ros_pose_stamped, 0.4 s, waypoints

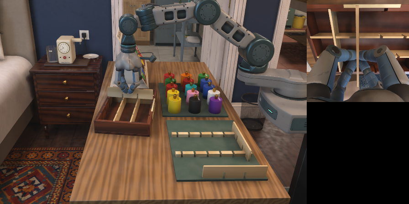R 722 -29 100, 0 0 -100, 80 60 0, 7, tips 0 -14 154, 12 0 154, 0 12 154, -13 0 155. Base. Camera 684 1111 585, -5 -90 -43, -100 4 2
pose: {position: {x: 0.7220, y: -0.0285, z: 0.1000}, orientation: {x: 0.446, y: 0.895, z: 0.002, w: 0.002}}
gripper: {position: 0.0070}
thumb: {thumb_x: 0.0000, thumb_y: -0.0136, thumb_z: 0.1544}
index: {index_x: 0.0124, index_y: 0.0000, index_z: 0.1543}
middle: {middle_x: 0.0000, middle_y: 0.0124, middle_z: 0.1542}
ring: {ring_x: -0.0132, ring_y: 0.0000, ring_z: 0.1545}
base: {forward: 0.0000, left: 0.0000, turn_left: 0.000}

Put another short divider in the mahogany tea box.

pose: {position: {x: 0.7227, y: -0.0285, z: 0.0956}, orientation: {x: 0.445, y: 0.896, z: 0.002, w: 0.003}}
gripper: {position: 0.0000}
thumb: {thumb_x: 0.0000, thumb_y: -0.0041, thumb_z: 0.1495}
index: {index_x: -0.0041, index_y: 0.0000, index_z: 0.1445}
middle: {middle_x: -0.0010, middle_y: -0.0045, middle_z: 0.1434}
ring: {ring_x: 0.0043, ring_y: 0.0000, ring_z: 0.1444}
